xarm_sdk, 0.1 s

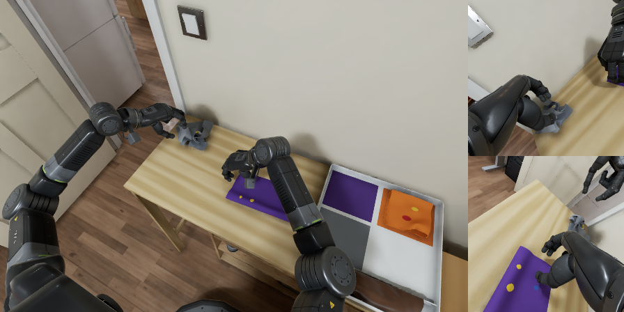R 549 99 884, 0 -3 -100, -2 100 -3, 42, tips 15 18 124, 24 75 125, 6 75 126, -10 40 66, -22 40 59. L 573 333 992, 29 -20 -94, -88 34 -34, 33, tips 15 -23 124, 24 -71 125, 6 -71 125, -10 -40 66, -21 -39 59. Base. Camera 182 -123 1613, 50 31 -81, 47 -88 -5
right.set_servo_cartesian([549.1, 99.1, 883.8, -178.4, -0.2, -178.8])
right.set_gripper_position(371)
right.move_thumb(15.1, 18.4, 124.3)
right.move_index(23.7, 75.1, 125.4)
right.move_middle(6.3, 75.3, 125.5)
right.move_ring(-9.8, 39.9, 66.0)
right.move_little(-21.8, 39.6, 59.0)
left.set_servo_cartesian([572.5, 333.3, 992.3, -159.9, -4.6, -112.6])
left.set_gripper_position(294)
left.move_thumb(14.8, -22.6, 124.5)
left.move_index(23.5, -70.7, 125.5)
left.move_middle(6.5, -70.8, 125.5)
left.move_ring(-9.9, -40.0, 65.7)
left.move_little(-21.4, -38.7, 59.3)
base.move(0.0, 0.0, 0.0)

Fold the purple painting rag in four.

right.set_servo_cartesian([548.8, 101.9, 863.6, -178.5, -0.2, -177.8])
right.set_gripper_position(373)
right.move_thumb(15.1, 18.1, 124.3)
right.move_index(23.5, 74.5, 125.6)
right.move_middle(6.3, 75.4, 125.5)
right.move_little(-21.4, 39.7, 58.5)
left.set_servo_cartesian([572.2, 333.3, 992.5, -159.9, -4.6, -112.6])
left.set_gripper_position(289)
left.move_thumb(14.8, -22.7, 124.4)
left.move_ring(-9.9, -40.0, 65.8)
left.move_little(-20.9, -38.9, 59.1)
